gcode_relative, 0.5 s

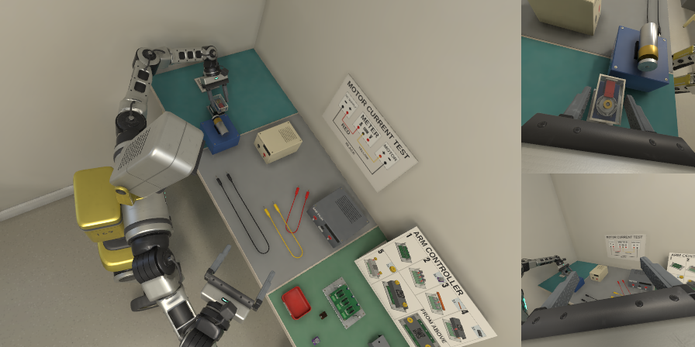R 262 -307 1364, 74 67 -7, 68 -73 11, 110. L 432 473 950, 16 -65 -74, -97 -25 0, 60. Base. Camera 71 -427 2164, 32 37 -87, 93 -29 22

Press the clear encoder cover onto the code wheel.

T2 G91 G1 X-4.2 Y3.8 Z33.9
